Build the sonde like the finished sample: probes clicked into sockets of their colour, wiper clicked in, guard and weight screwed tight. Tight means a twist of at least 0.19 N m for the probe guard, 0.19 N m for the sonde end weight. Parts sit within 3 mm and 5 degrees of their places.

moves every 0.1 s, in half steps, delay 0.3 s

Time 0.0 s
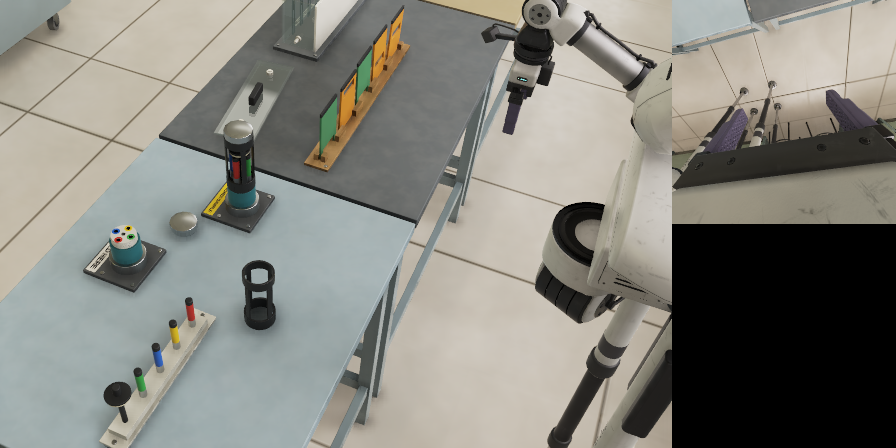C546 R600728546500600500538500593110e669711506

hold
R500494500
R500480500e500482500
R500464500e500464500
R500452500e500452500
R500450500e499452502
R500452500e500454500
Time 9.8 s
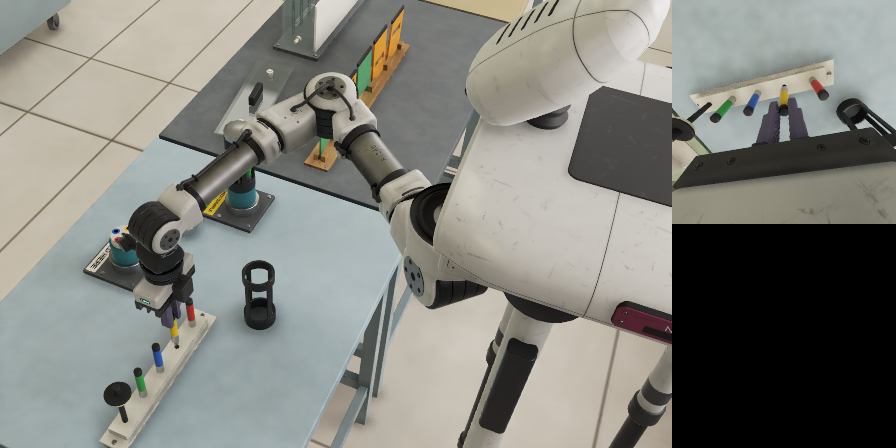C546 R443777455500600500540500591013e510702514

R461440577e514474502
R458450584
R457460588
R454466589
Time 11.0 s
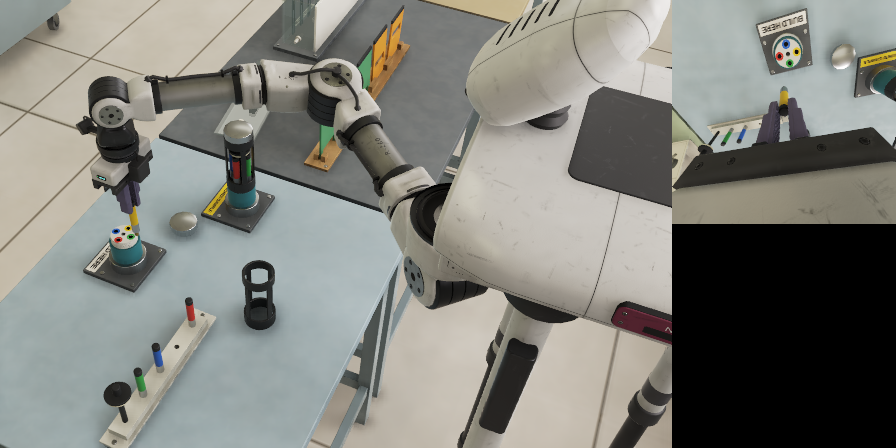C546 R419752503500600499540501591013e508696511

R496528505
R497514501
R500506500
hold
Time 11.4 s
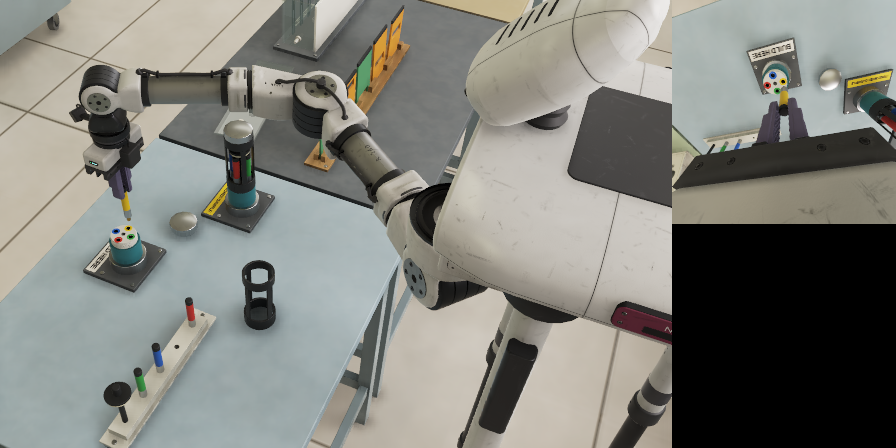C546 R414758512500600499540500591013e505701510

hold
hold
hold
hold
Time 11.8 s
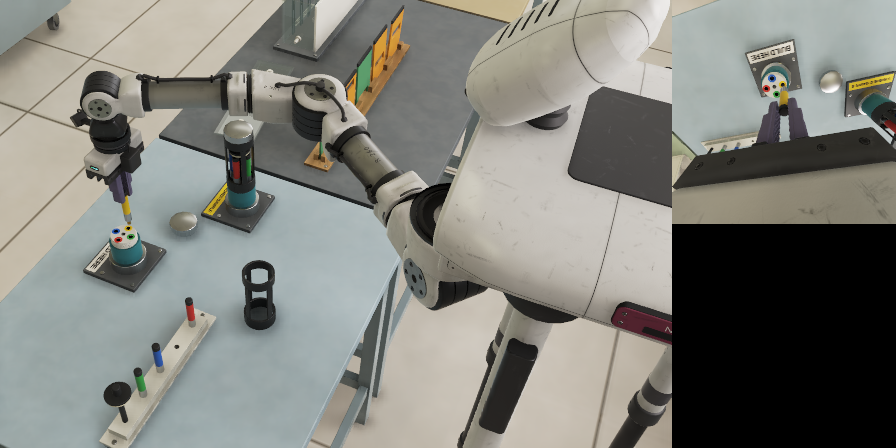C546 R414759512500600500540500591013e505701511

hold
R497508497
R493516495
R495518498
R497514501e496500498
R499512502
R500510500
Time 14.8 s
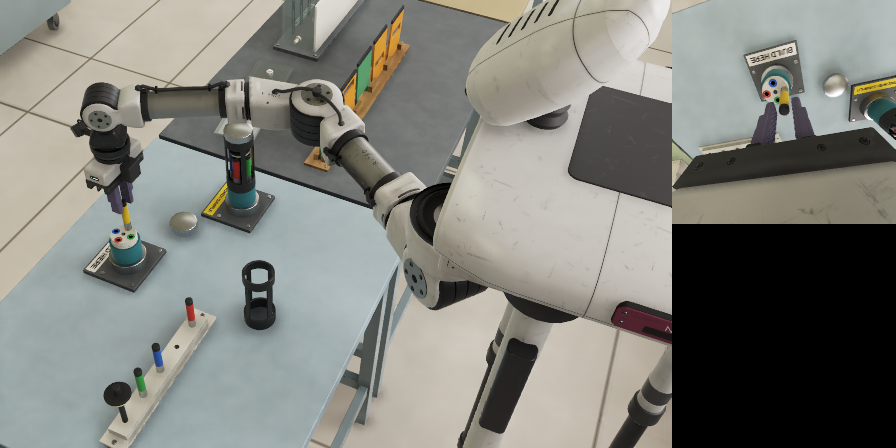C546 R413765512500600500540500591022e504704510

hold
R500476500
R502450496e503470497
R511444485
R526454470500500500505
R544470450
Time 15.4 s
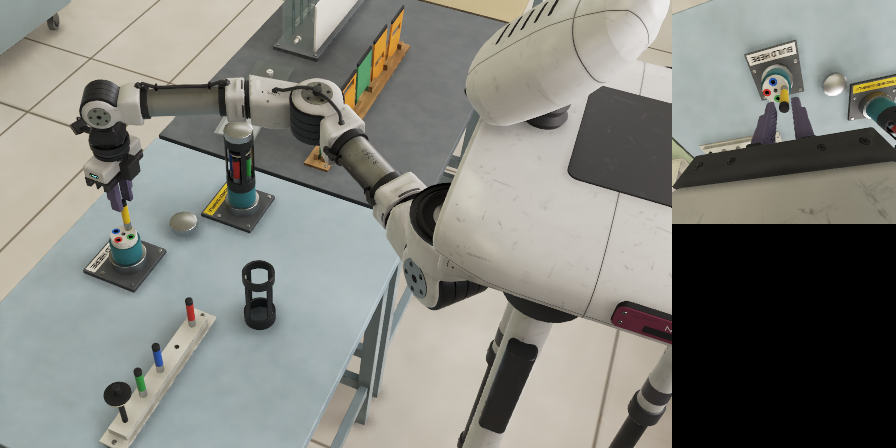C546 R413760512500600500540500591022e504701510

R558482429500500500503e545478522
R565496417e546480520
R566504415498500499503e543484517
R567514418e537490514
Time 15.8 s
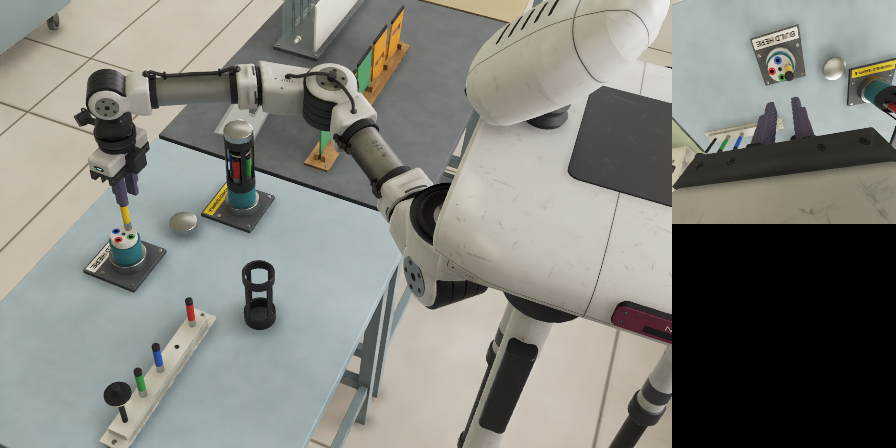C546 R422753502499600500541500591023e512696514

R567520418
R564530419
R561542422
R555558430e508514506
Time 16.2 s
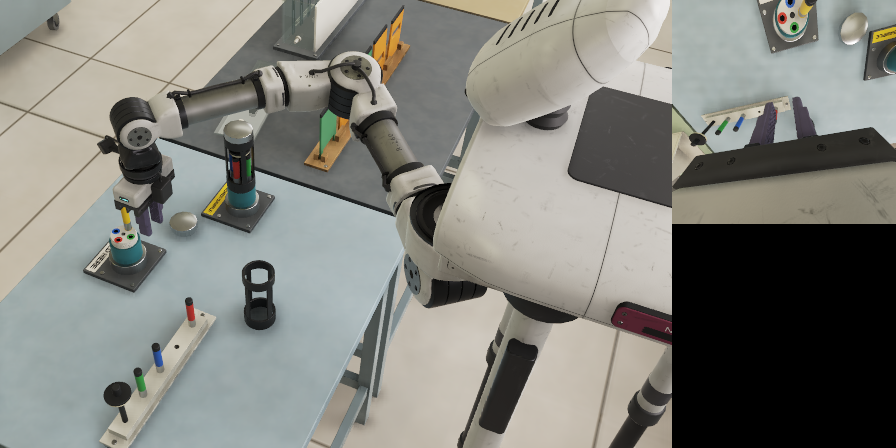C546 R436755484499600500541500591026e520693517

R547568444
R528566466
R512556483
R502534495
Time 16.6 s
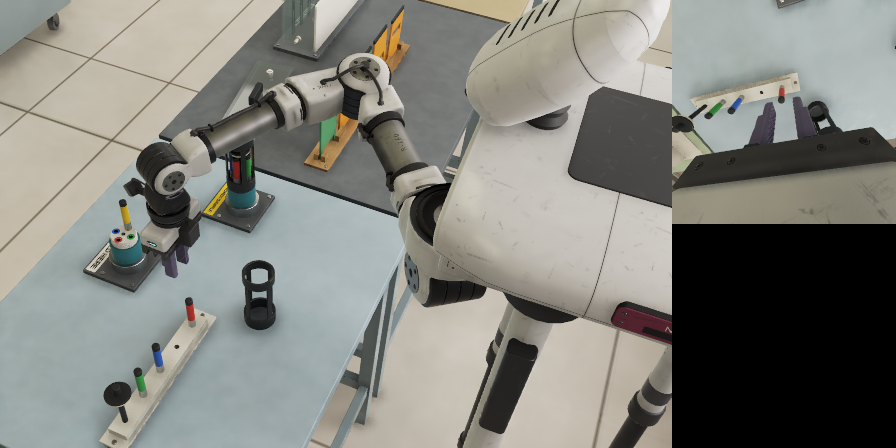C546 R446764471500600500541500591026e523695518

R503516499
R500504500
R499502502
hold
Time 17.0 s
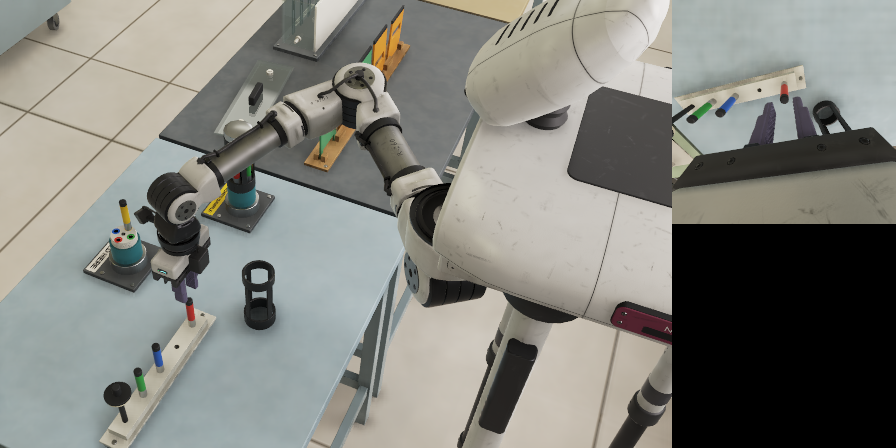C546 R449774468500600500541500591026e522701519

hold
hold
R500514500
R498530499
R498540499e492512499
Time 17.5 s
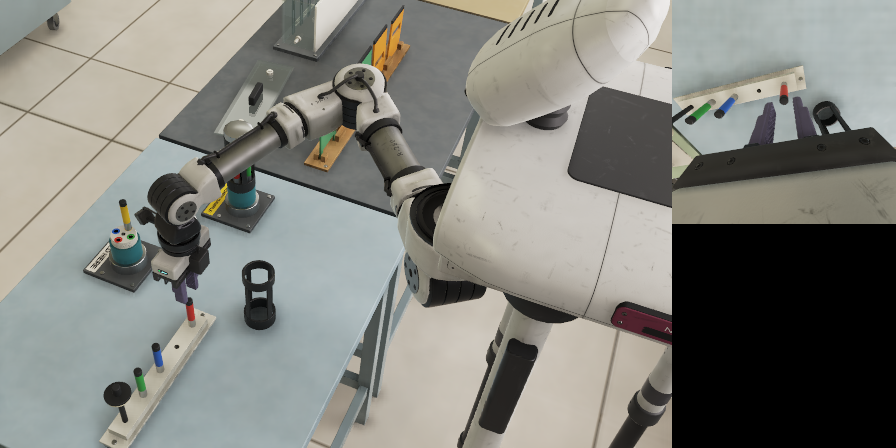C546 R449775468500600500541500591026e522701519

R500538500
R500528500
R501520498
R500510500
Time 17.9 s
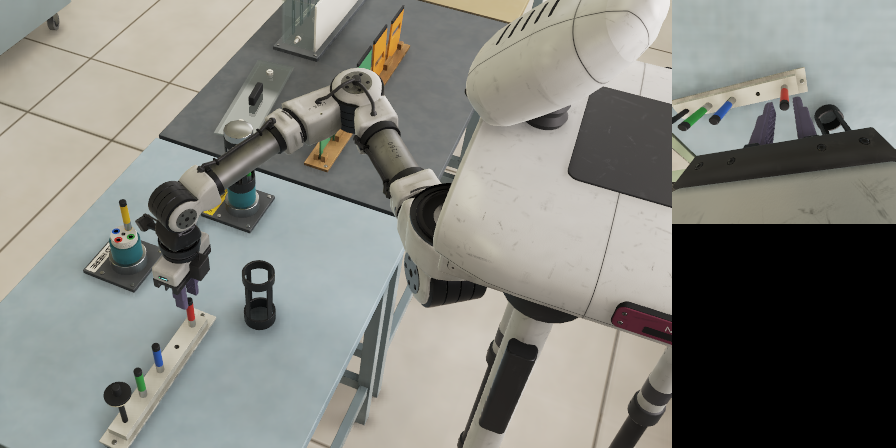C546 R448781468500600500541500591026e521704519

hold
hold
R500500500500500500474
hold
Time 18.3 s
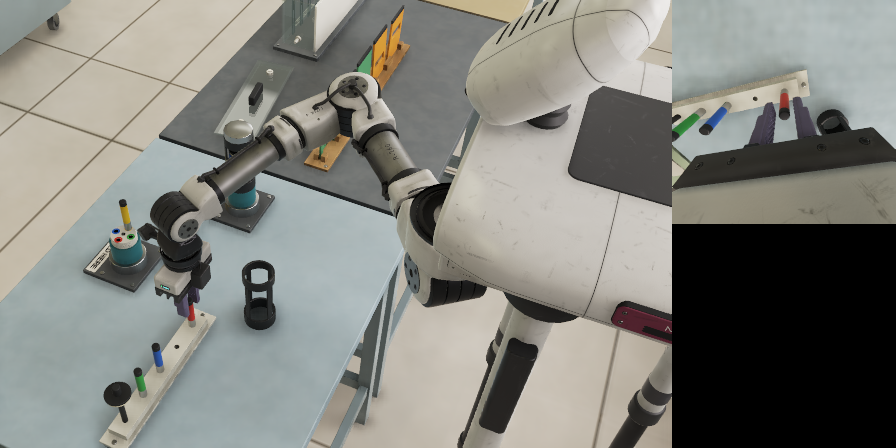C546 R448784468500600500541500591026e520706519

hold
hold
hold
hold
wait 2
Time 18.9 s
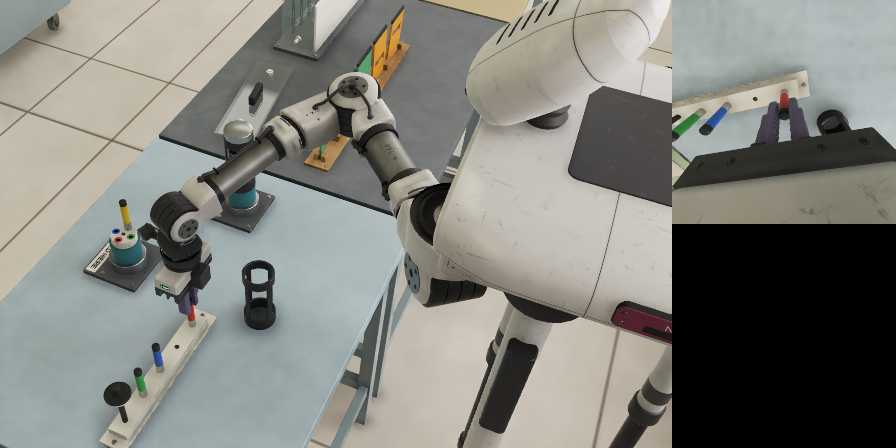C546 R448784468500600500541500591013e520706519

R500496500
R500488500
R500480500
R500474500
R500474500
R500480500
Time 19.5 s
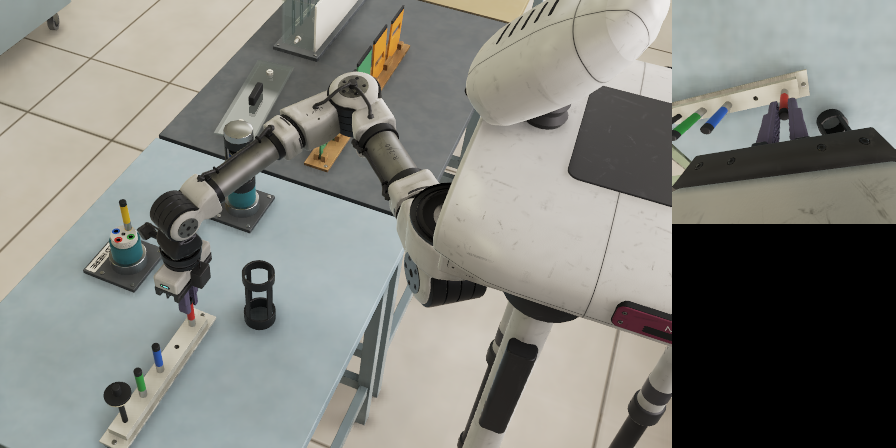C546 R448783468500600500541501591013e521705519

R500490500
hold
hold
hold
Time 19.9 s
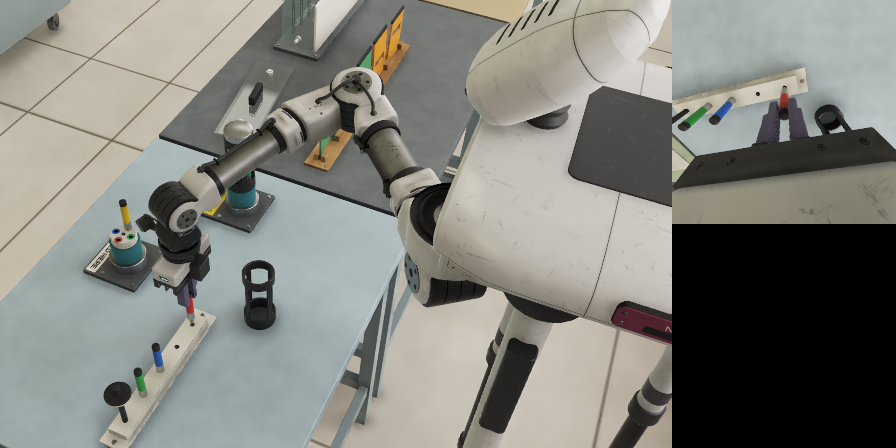C546 R448778468500600500541500591013e521703519

R495474507
R486448516e503472497
R467432531e495462491
R449432545
R436440555
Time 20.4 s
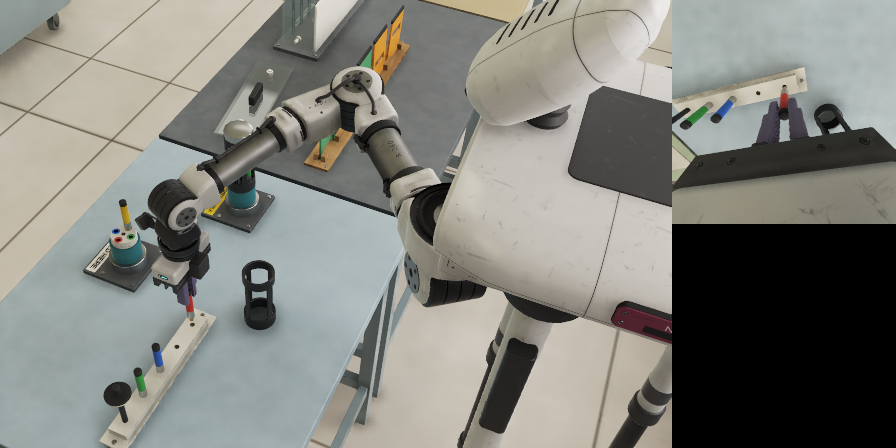C546 R448774468500600500540501591013e522700519

R431450561
R427462566e466490483
R425472570
R422480573
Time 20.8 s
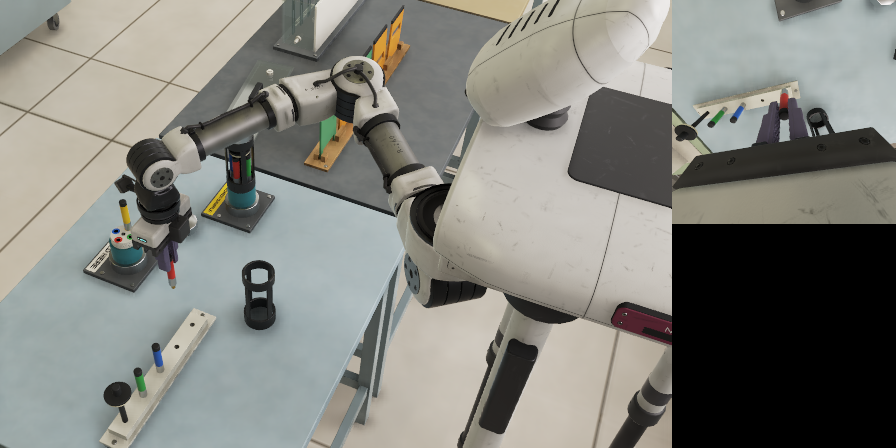C546 R439762477500600499541501591013e519696517

R423490571
R429504567e443512470
R438520560e449514471
R459532539
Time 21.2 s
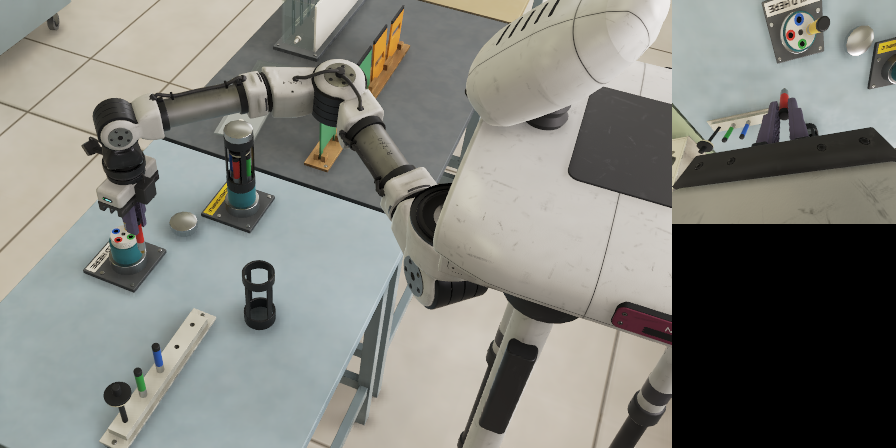C546 R421755493500600499541501591013e508697512

R482538516
R496528505502500501500
R499514502
R500506500
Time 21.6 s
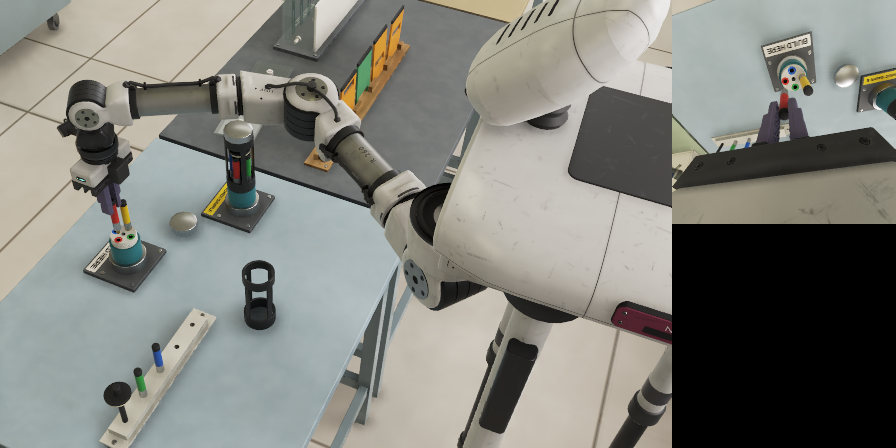C546 R410760504500600499541501591013e500701508

hold
hold
hold
hold
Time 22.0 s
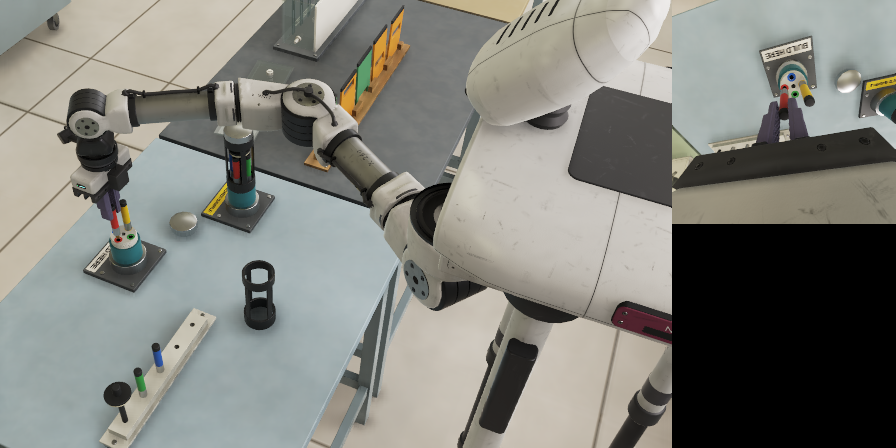C546 R410763504500600500541500591013e500702508

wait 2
R500502500
R500504500
R500508500
R500510500
R500512500
R500510500
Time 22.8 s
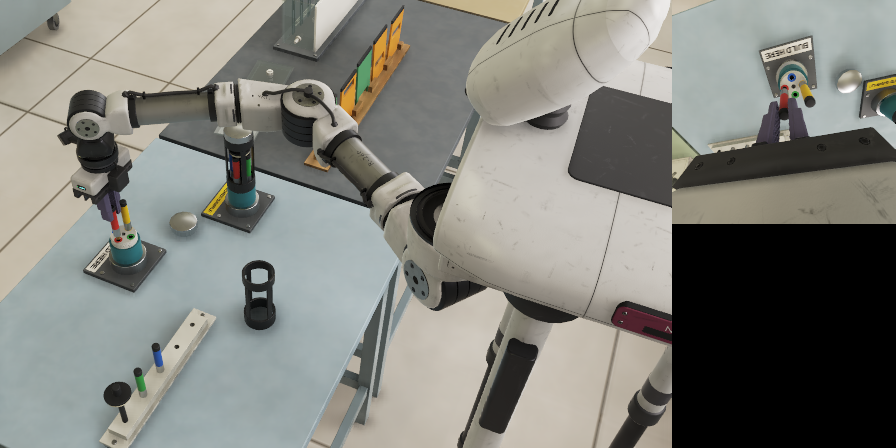C546 R410764504500600500541500591013e500702508

R500508500
hold
hold
hold
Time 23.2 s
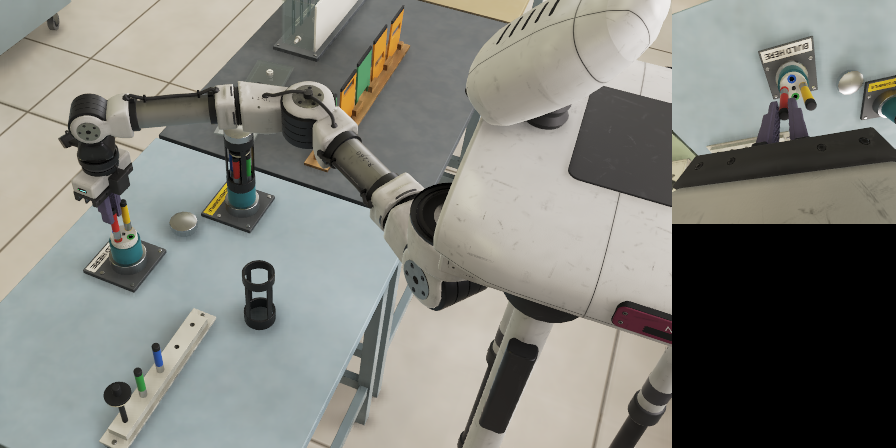C546 R410765504500600500541500591013e500703508

R500514500
R500522500
R500524500
R500528500
hold
R500518500
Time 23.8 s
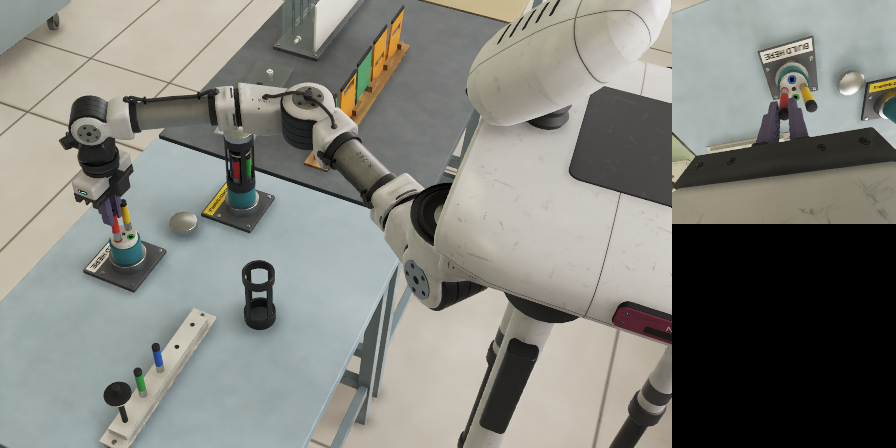C546 R410766504500600500541500591013e500704508

R500508500
R500498500
R500496500
hold
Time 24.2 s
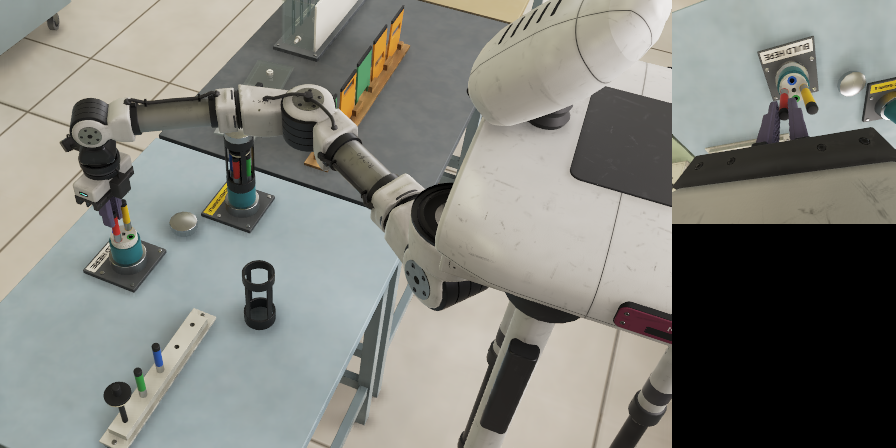C546 R410767504500600500541500591013e500705508

hold
R501496498500500500515
R501496498500500500510
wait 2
R500496500
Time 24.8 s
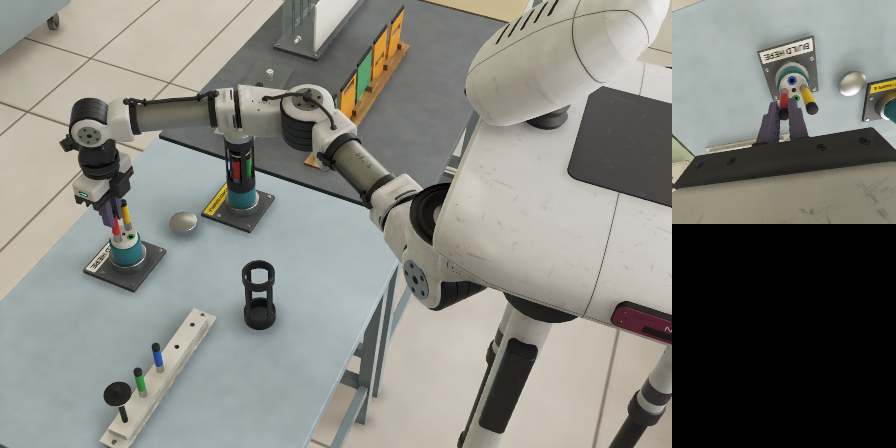C546 R410767504500600500541500591013e500705508

hold
hold
hold
hold
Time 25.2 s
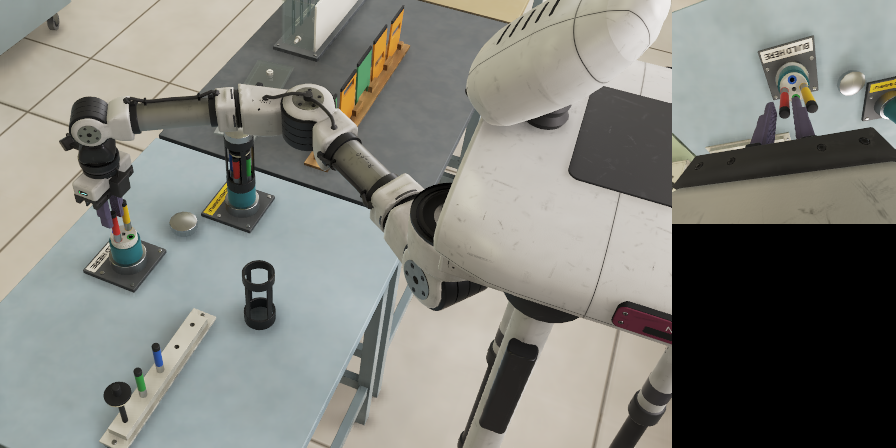C546 R410767504500600500541500591023e500705508

R500476500e499480497
R502452496
R508444486
R516456470
R525468443
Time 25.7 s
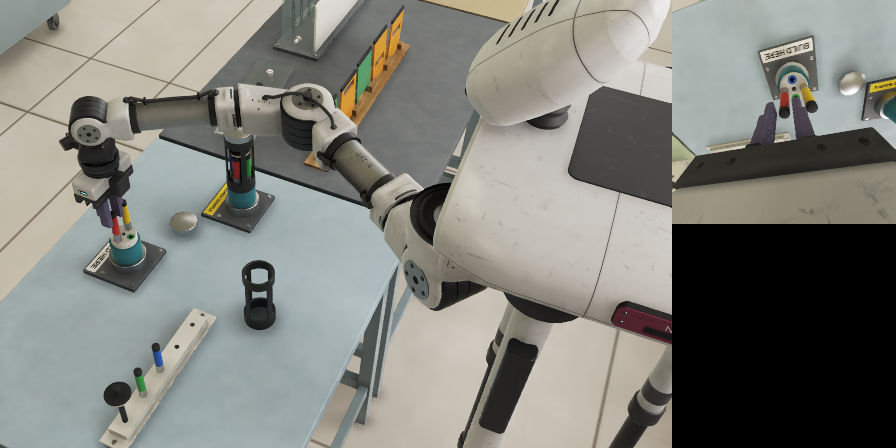C546 R410763504500600500541500591023e500701508

R536478420500500500505e520476509
R541486407e518478508
R546496402501500498503e514480504
R545506404
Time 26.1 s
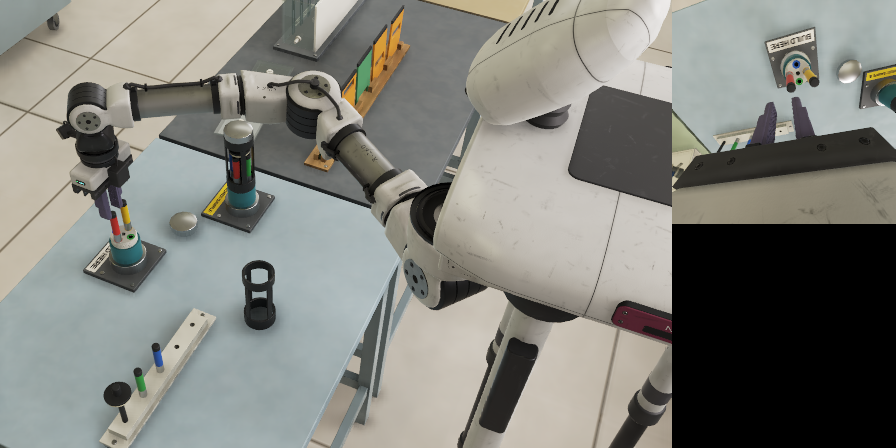C546 R414755495500600500541500591023e504696509

R542512405498500499500
R542514405
R542520405e492496494
R542526405e485496489
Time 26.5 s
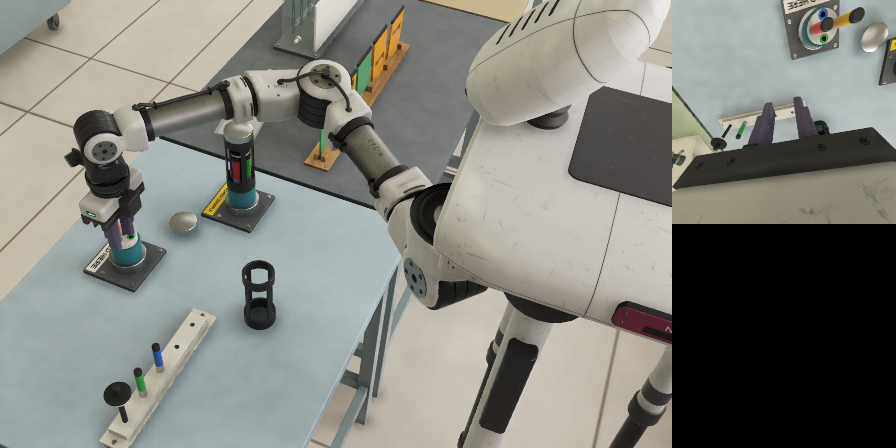C546 R423754475500600501541499591026e506694510

R541534409
R536552420
R529564434
R518562460e480526491
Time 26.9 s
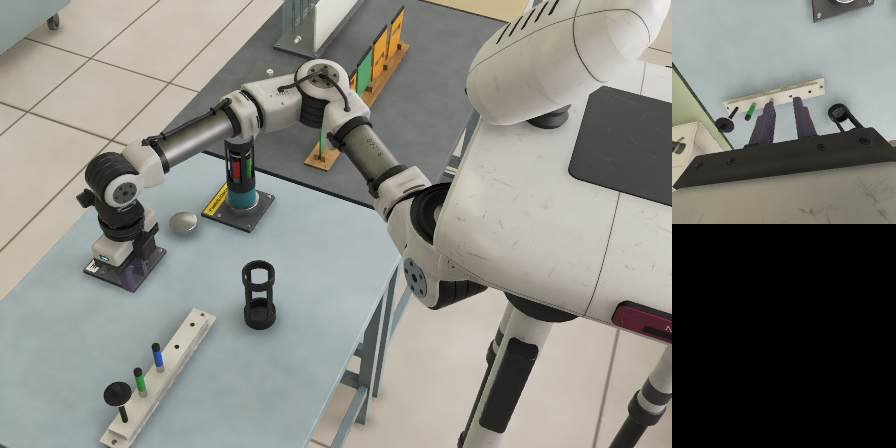C546 R432759455500600500541500591026e503694508

R508552482e487518494
R502532496e493514497
R500516500
hold
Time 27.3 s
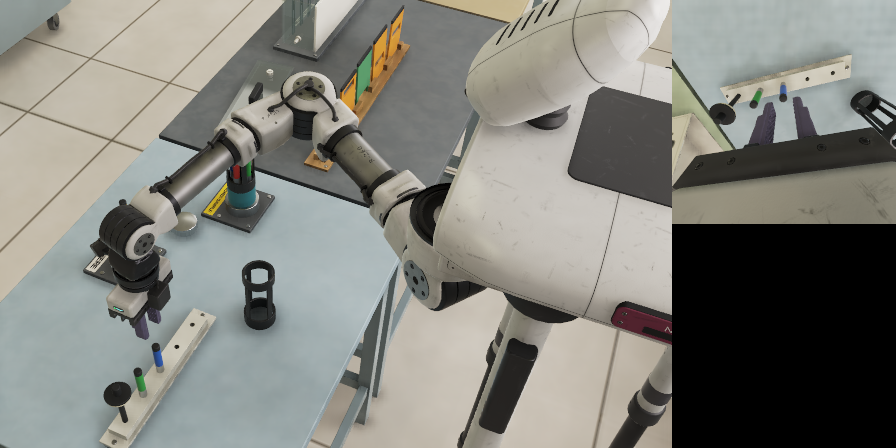C546 R436771443500600500541500591026e499699506

R500502500
hold
hold
hold
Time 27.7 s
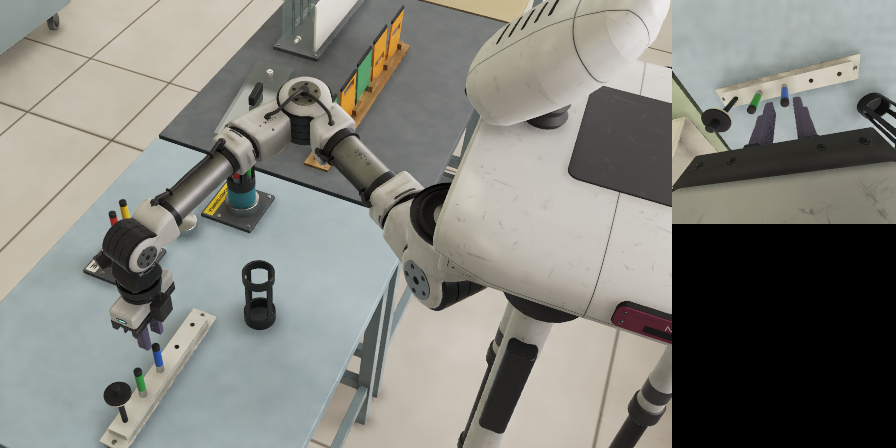C546 R437775443500600500541500591026e499700506

R502516501
R503530499
R503538499
R500536500
R500528500
R500518500
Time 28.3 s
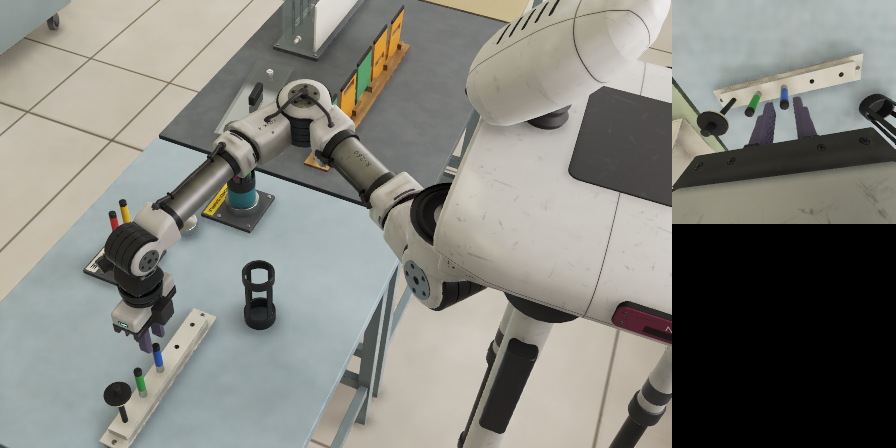C546 R437779443500600500541500591026e499703507

R500510500
hold
hold
R500500500500500500474
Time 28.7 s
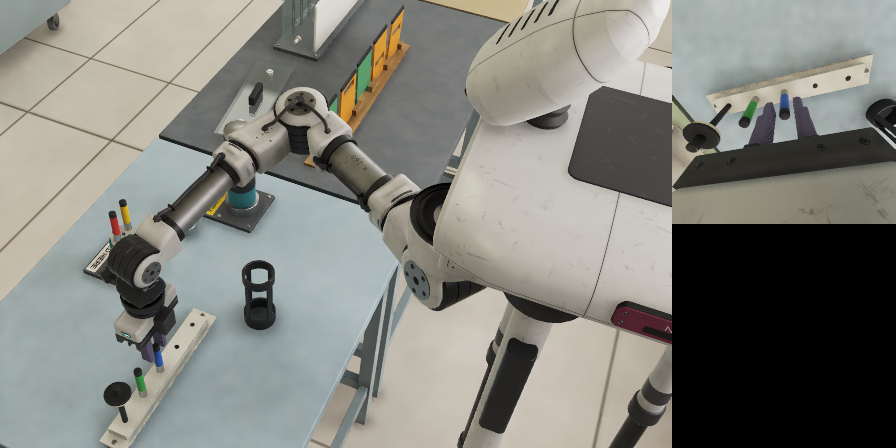C546 R437784443500600500541500591026e498706507

hold
hold
hold
hold
hold
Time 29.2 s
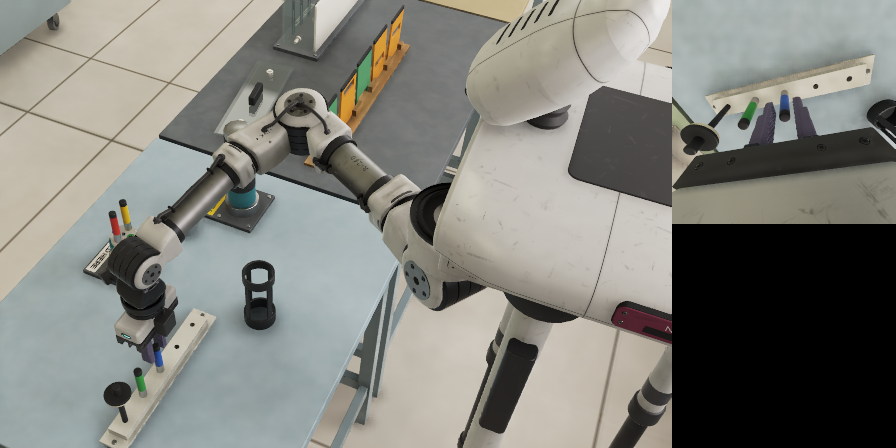C546 R437784443500600500541500591014e498706506

R500498500
R500492500
R500484500e501482498
R500476500e501480498
R501474498
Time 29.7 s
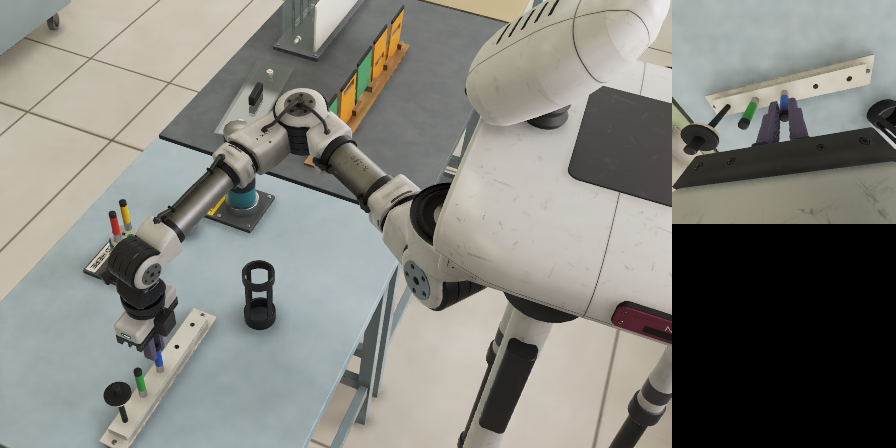C546 R437784443500600500541500591013e498706507

R500478500
R500484500
hold
hold
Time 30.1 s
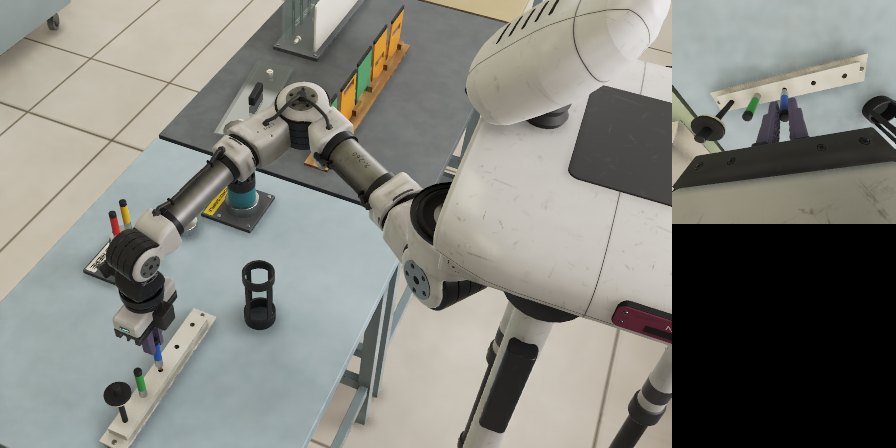C546 R437779443500600500541500591013e499702506

hold
R496472509
R491444520
R480426541e519462506
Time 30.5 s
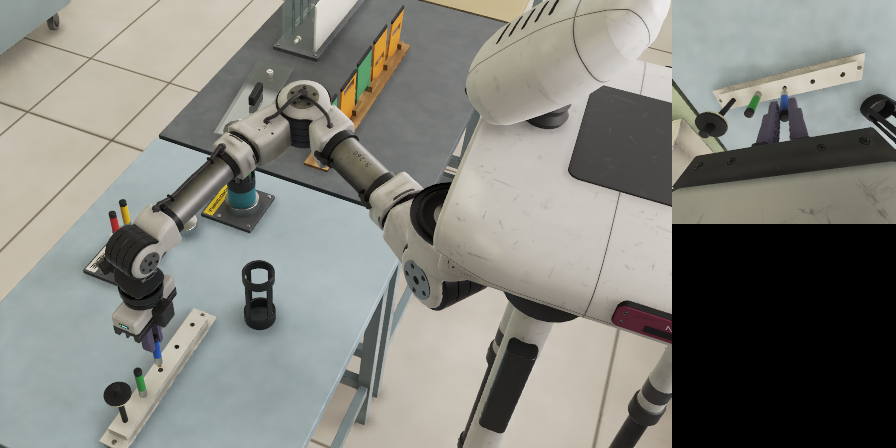C546 R437778443500600500541500591013e499702507

R471424561
R464428576
R463434584
R461440588
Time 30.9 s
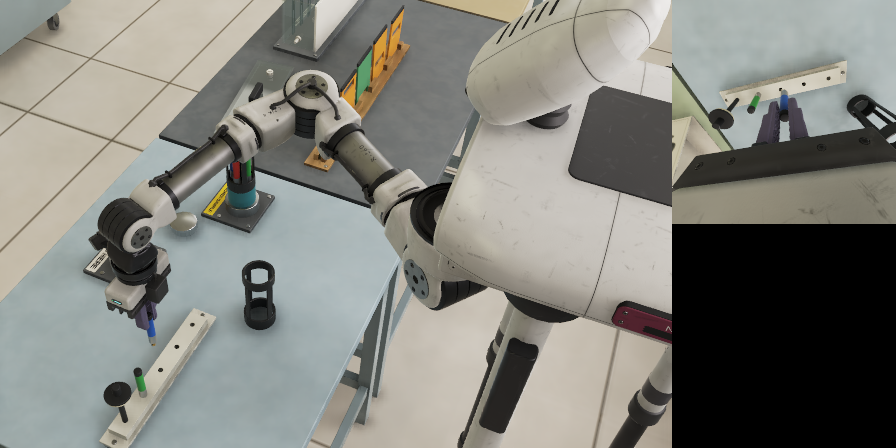C546 R433764451500600500541500591013e503695508

R459446591e509478500
R459454591
R458458595
R455464596
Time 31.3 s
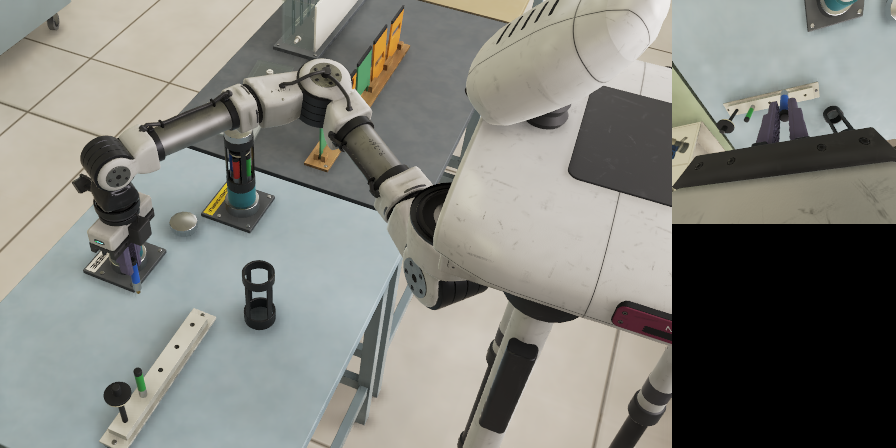C546 R425751469500600499541501591013e506692509

R453468595
R454478598e477496483
R456490599
R461512588
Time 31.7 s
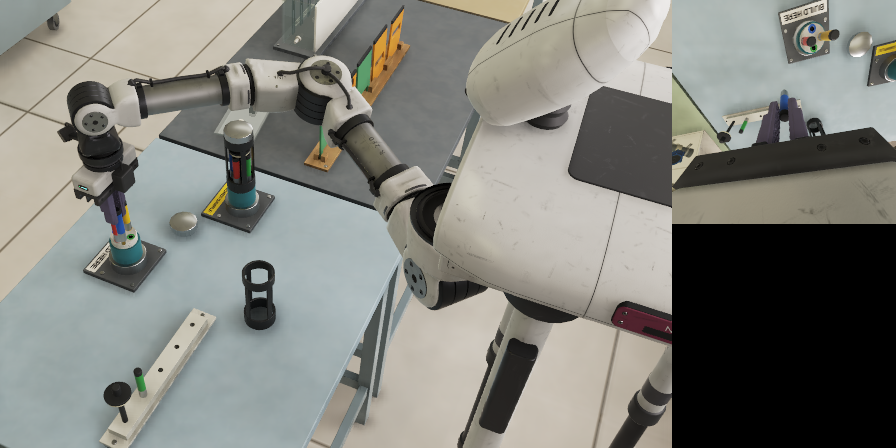C546 R416743490500600499541501591013e504691508

R469538569
R481564542
R492580514
R497578501e503532508
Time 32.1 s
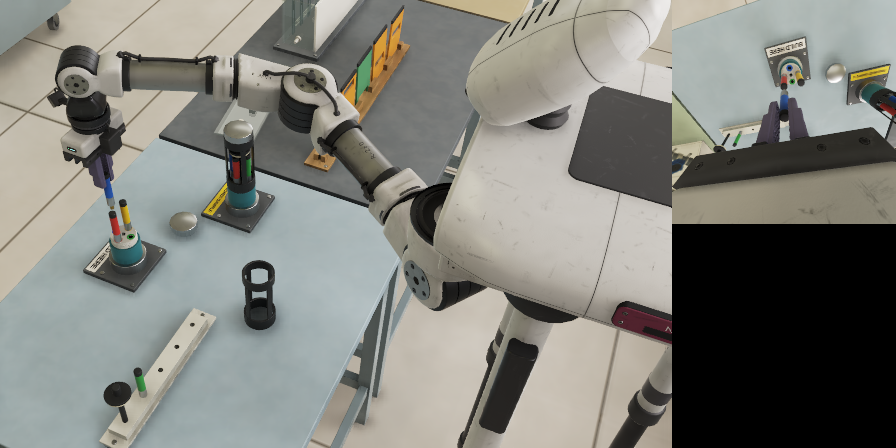C546 R408745508500600499541501591013e498694505

R498564499
R500538500
R500518500
R500506500
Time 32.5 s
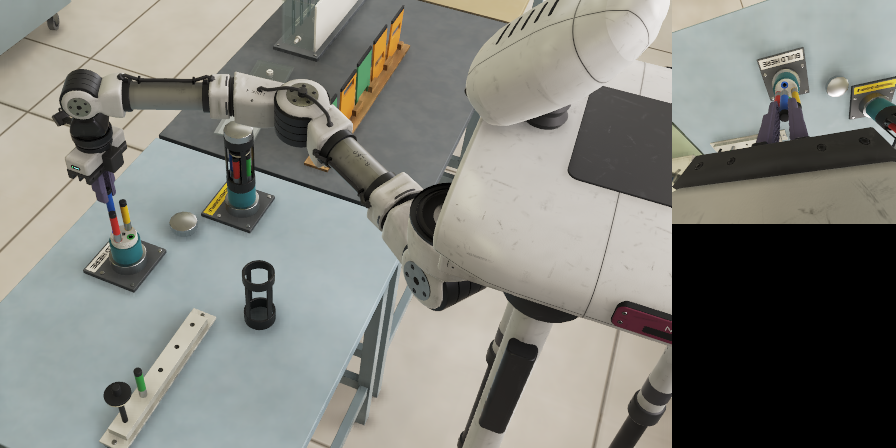C546 R407759510500600500540500591013e498700505

hold
hold
hold
hold
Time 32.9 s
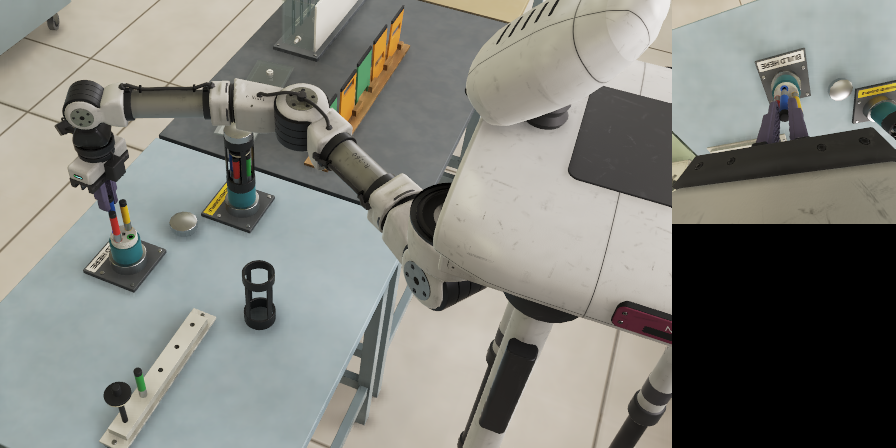C546 R407763510500600500541500591013e498703506

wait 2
R499502502
R499504502
R499508502
R500510500
R500510500
R500510500
R500508500
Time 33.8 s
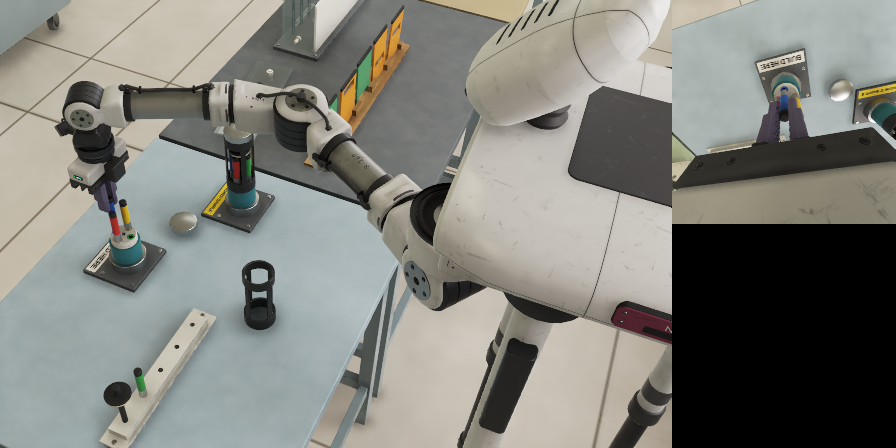C546 R407764510500600500541500591013e497704506

hold
hold
R500514500
R500522500
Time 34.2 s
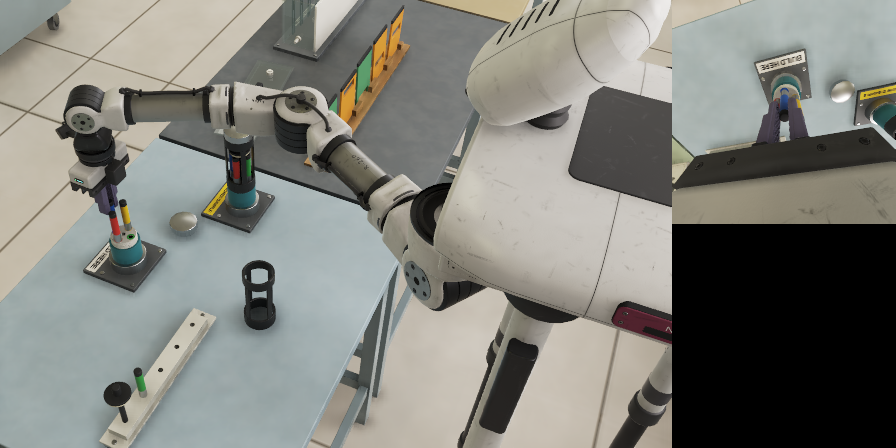C546 R407765510500600500541500591013e497704506

R500526500
R500528500
hold
R500518500
R500508500
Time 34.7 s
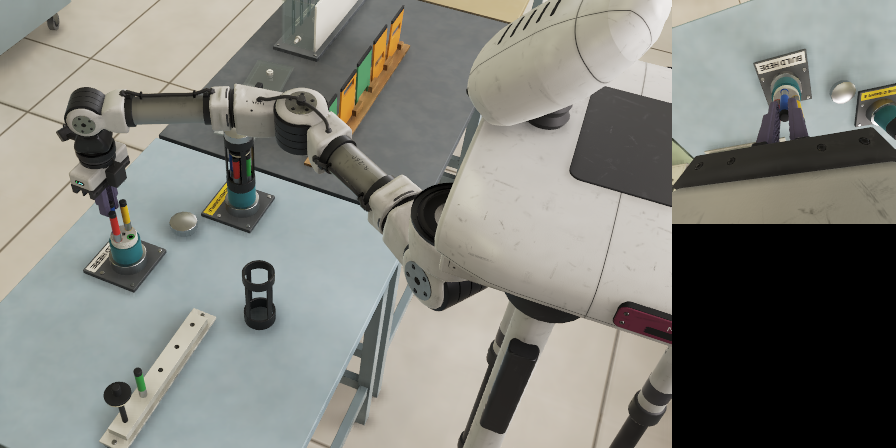C546 R407767510500600500541500591013e497706506

R499498502
R500496500
R500494500
hold
hold
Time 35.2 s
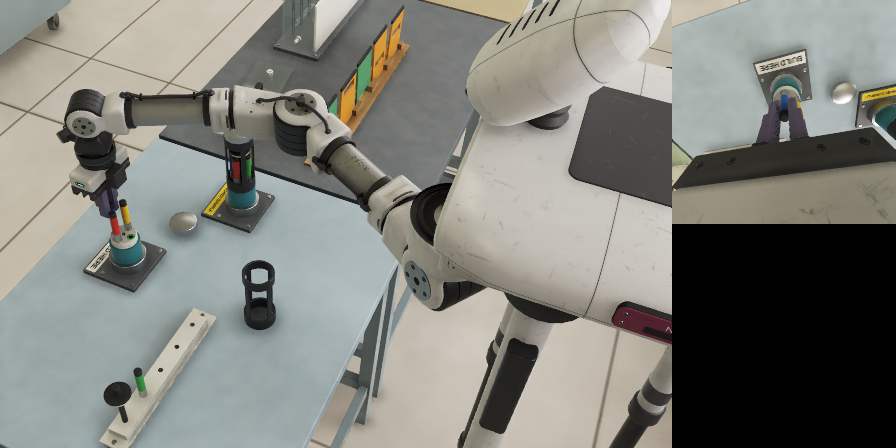C546 R407767510500600500541500591013e497706506

R500494500500500500514
R500494500500500500509
hold
hold
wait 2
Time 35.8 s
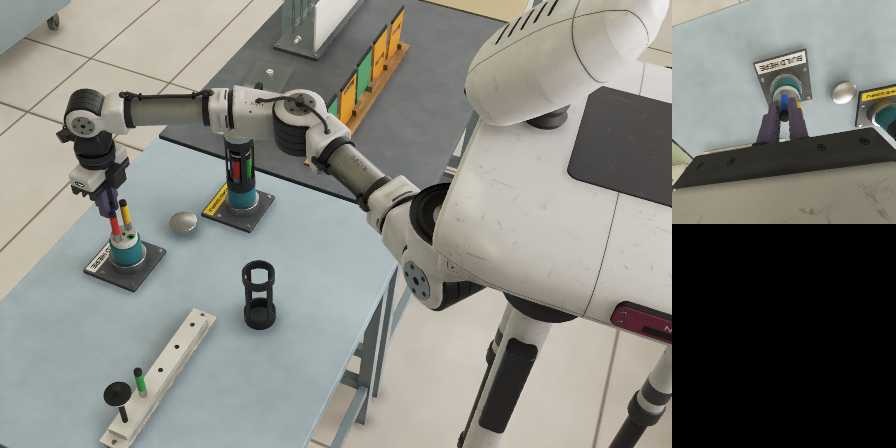C546 R407767510500600500541500591017e497706506

hold
hold
hold
hold
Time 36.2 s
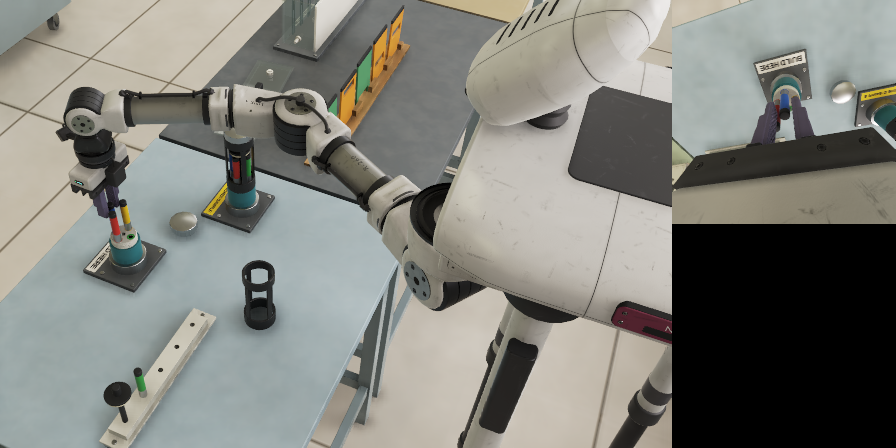C546 R407766510500600500541500591022e497706506

R500476500e499480497
R501452498
R507446484
R514458463500500500505
R523468434
R530478408e524472511
